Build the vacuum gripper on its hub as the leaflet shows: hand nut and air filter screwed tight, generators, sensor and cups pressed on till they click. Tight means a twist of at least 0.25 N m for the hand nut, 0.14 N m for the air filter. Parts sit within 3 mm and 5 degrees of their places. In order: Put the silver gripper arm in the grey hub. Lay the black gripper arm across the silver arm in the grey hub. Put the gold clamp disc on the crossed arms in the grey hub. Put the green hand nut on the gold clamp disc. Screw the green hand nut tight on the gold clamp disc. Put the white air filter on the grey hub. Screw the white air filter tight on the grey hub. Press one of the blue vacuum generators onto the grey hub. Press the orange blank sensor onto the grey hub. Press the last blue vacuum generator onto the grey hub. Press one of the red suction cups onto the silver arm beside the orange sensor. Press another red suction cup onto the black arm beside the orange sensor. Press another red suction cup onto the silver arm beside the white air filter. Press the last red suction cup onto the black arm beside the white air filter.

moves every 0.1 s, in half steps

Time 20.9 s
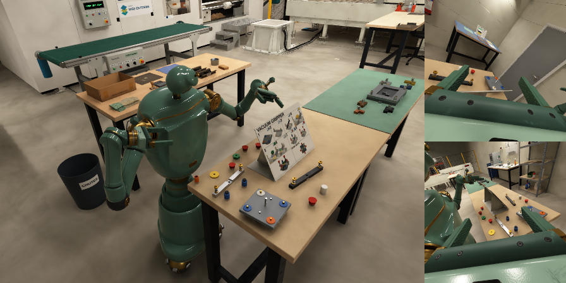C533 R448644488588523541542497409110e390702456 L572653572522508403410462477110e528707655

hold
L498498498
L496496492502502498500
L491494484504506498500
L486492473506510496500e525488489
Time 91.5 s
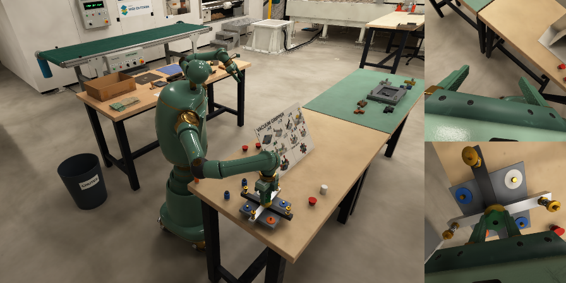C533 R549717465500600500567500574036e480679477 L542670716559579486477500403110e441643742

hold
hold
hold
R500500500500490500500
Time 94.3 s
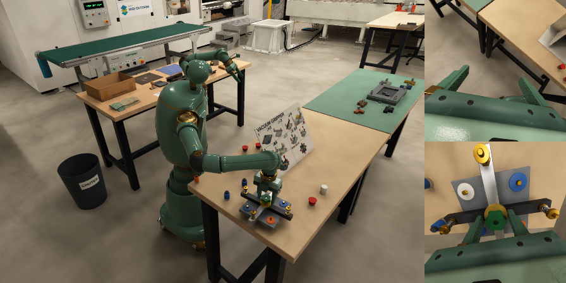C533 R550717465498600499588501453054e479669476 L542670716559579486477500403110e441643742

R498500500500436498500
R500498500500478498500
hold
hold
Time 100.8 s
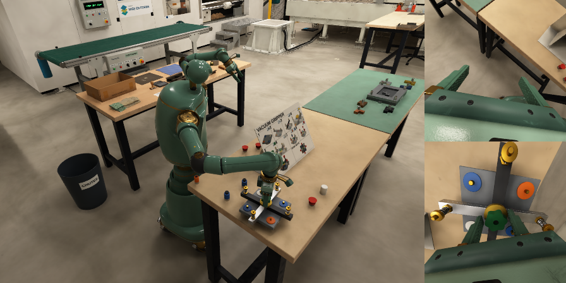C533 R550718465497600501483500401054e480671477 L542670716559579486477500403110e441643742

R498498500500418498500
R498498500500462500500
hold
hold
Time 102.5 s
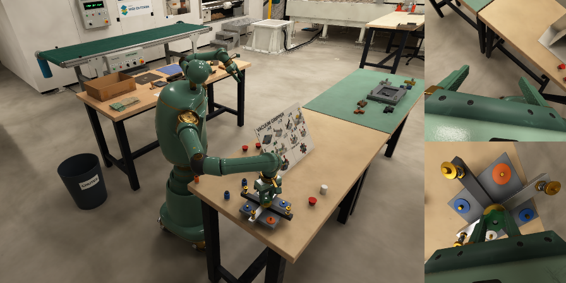C533 R550718464499600502408500461036e480673477 L542670716559579486477500403110e441643742

R498498500500620502500
R498498500500618502500
R498498500500618502500
R498498500500618502500
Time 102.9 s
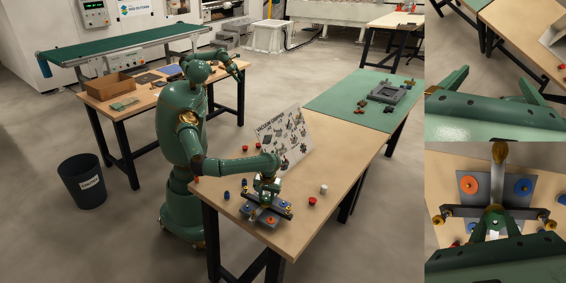C533 R550718464500600502412499547036e479675477 L542670716559579486477500403110e441643742

R498498500502618502500
R498498500502620502500
R498498500502620502500
R498498502502620502500
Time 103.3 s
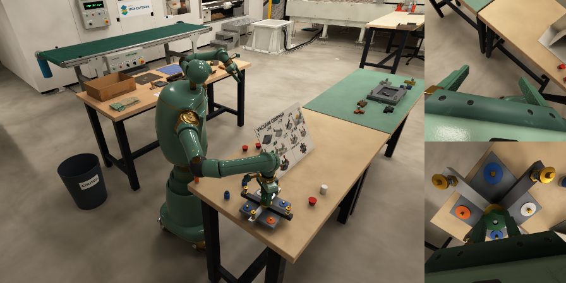C533 R549718464501600501480499598036e479677477 L542670716559579486477500403110e441643742

R498498502502606502500
R498498502502584502500
R498498500502562502500
R498498500502546500500
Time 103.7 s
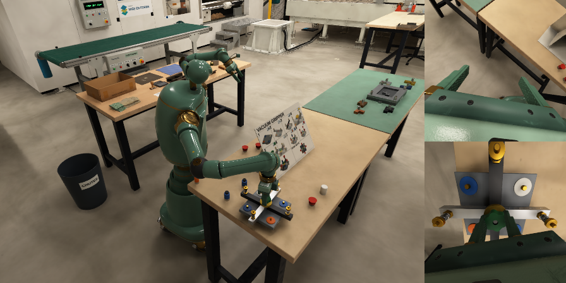C533 R549718464501600500543499590036e479678477 L542670716559579486477500403110e441643742

R498498500500528500500
hold
hold
R498498500500506500500
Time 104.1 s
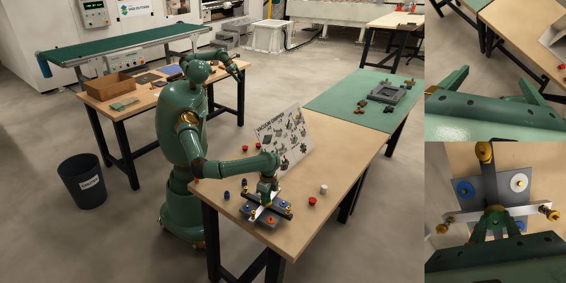C533 R549718464501600500553500585036e479679477 L542670716559579486477500403110e441643742

R498498500500516500500
R498498500500522500500
R498498500500518500500
hold
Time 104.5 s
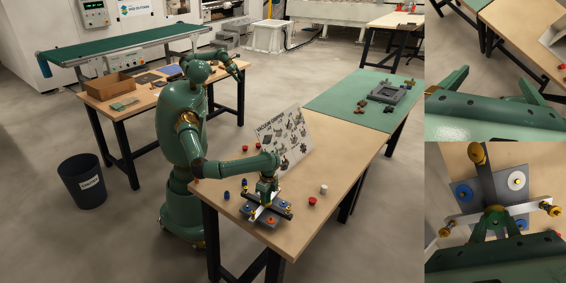C533 R549718464501600500561500579036e479679477 L542670716559579486477500403110e441643742

hold
R500498500502504500518
hold
R500498500500504500500
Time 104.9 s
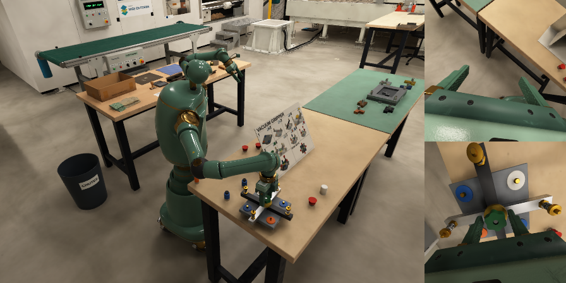C533 R549718464500600501562499578054e480679477 L542670716559579486477500403110e441643742

hold
R500496502500500500500
R502480502500492498500
R508466504500484496500
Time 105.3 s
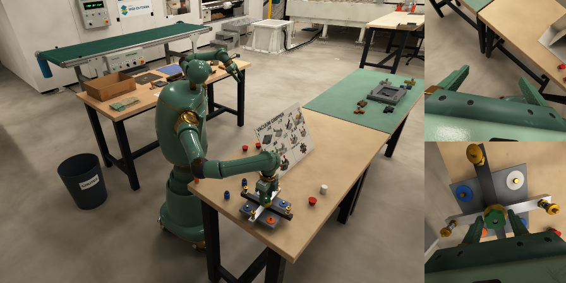C533 R550716464501600500561499579054e480679477 L542670716559579486477500403110e441643742

R529468508498466494500
R551480515495448490500
R565492516493438488500e539492512
R569500514491436488500e539494514
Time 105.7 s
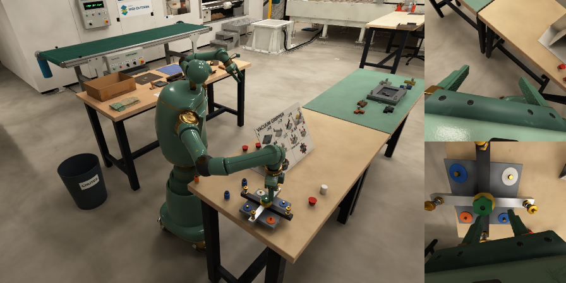C533 R559712467507600499531499595054e486677479 L542670716559579486477500403110e441643742

R565502512489436489500e535494514
R561504511487436487500e531494512
R561504509487436487500
R559504509485436489500
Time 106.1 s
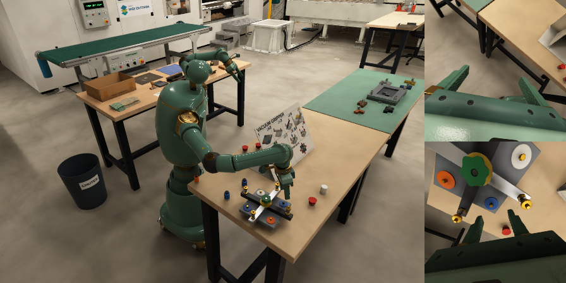C533 R573712470517599497483506598054e494676482 L541670716560579486477500403110e441643742

R557504509483436489500
R553506509481438489500
R551506509479438489500
R549504511479438489500
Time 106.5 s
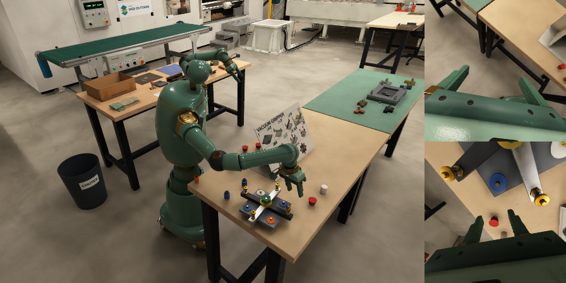C533 R585714472526596495441520578054e500676486 L542670716559579486477500403110e441643742

R547504511477438489500
R543504514475440491500
R539504514475440491500
R537502516473440491500
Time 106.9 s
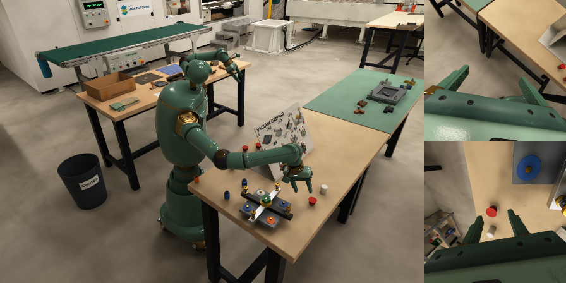C533 R594715475535593493415535540054e504677489 L542670716559579486477500403110e441643742

R535504518471442492500
R533504520469442492500
R531504520470442494500
R529502520470442494500
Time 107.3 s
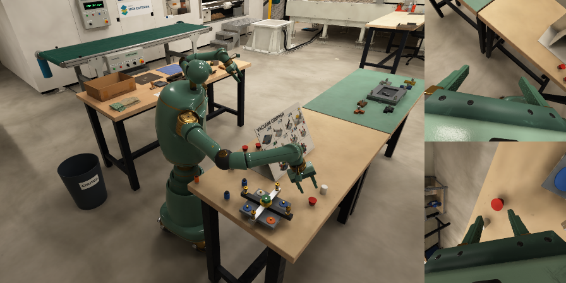C533 R602716479544589491410543491054e506678490 L542670716559579486477500403110e441643742

R527502522467444492500
R528504526465444492500
R528502526464446494500
R528502528462446496500
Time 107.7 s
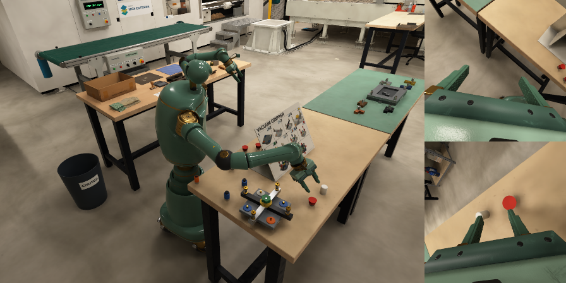C533 R608717484553584489426539445054e507679491 L542670716559579486477500403110e441643742

R528504528462446494500
R530504528462448494500
R534504530460450496500
R538504530462454496500
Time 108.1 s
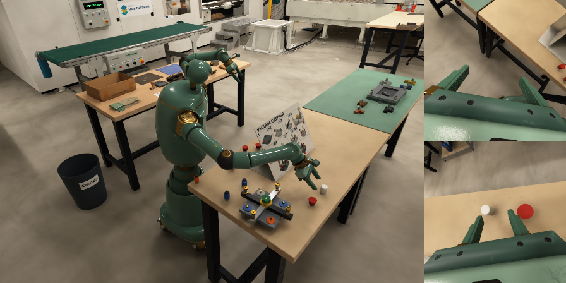C533 R614718491560579487456519412054e509680493 L542670716559579486477500403110e441643742

R535504524468462496500
R531502518474472495500
R521500511482482497500
R512500507490490499500
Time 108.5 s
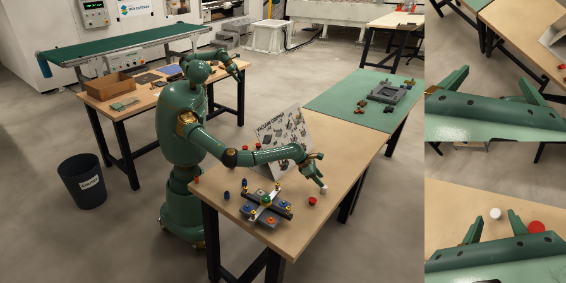C533 R621719495565575486478502403054e513681497 L542670716559579486477500403110e441643742

hold
hold
R500498500500500500500
hold
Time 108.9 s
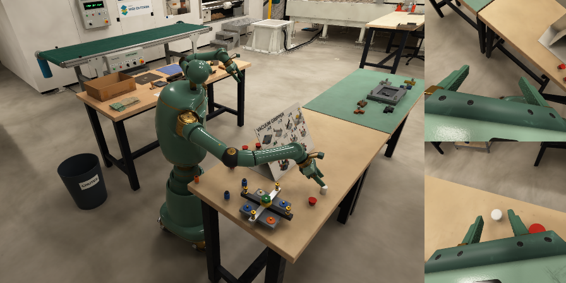C533 R622719495565574486480500402054e514681497 L542670716559579486477500403110e441643742

hold
hold
R510516495500498500500
R520532493
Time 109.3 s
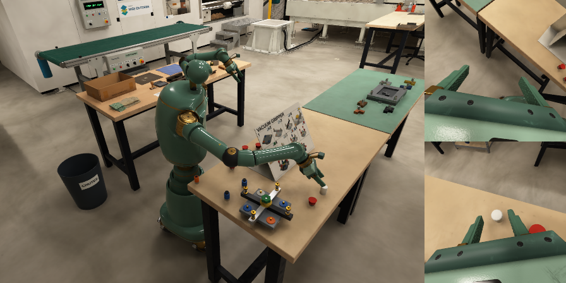C533 R623720495565574487480500402054e514681498 L541670716560579486477500403110e441643742

R524548495500498500500
R520554495500498500500
R510550497
R502536498
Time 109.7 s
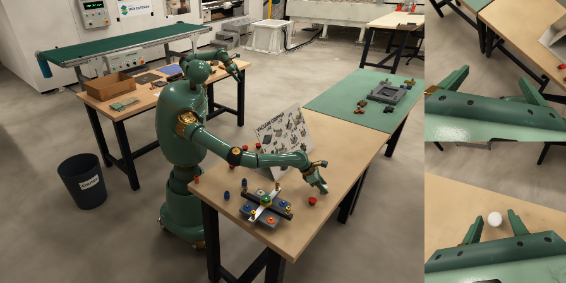C533 R627731494565575488482500402054e519685505 L542670716559579486477500403110e441643742

R498518500
R498506500
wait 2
R500498500500500500460
R500498500500500500460
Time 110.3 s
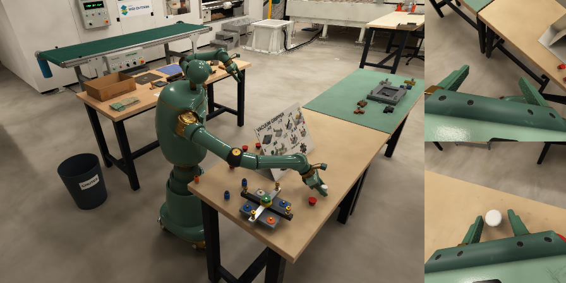C533 R627733494565575487481500402054e519686505 L542670716559579486477500403110e441643742

R500498500500500500460
hold
hold
R500498500500500500466
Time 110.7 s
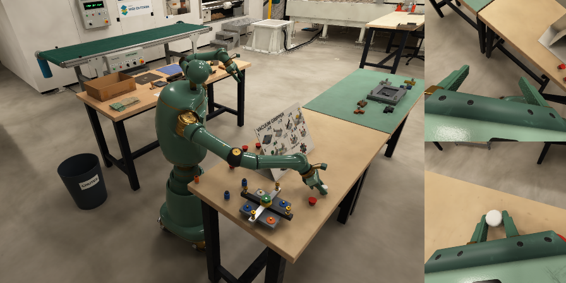C533 R627733494565575487481500402031e519686505 L542670716559579486477500403110e441643742

R500496500
R498482502
R498468500
R494458498
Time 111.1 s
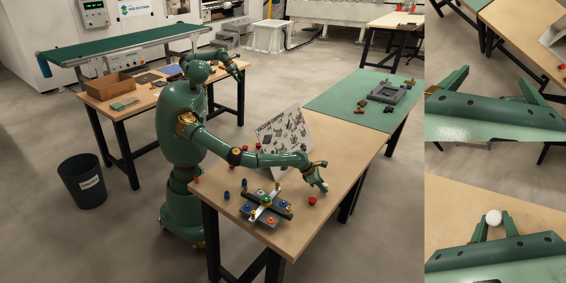C533 R627729494565575487481500402031e519685504 L542670716559579486477500403110e441643742

R492458498
R494472498
hold
R500498500
hold
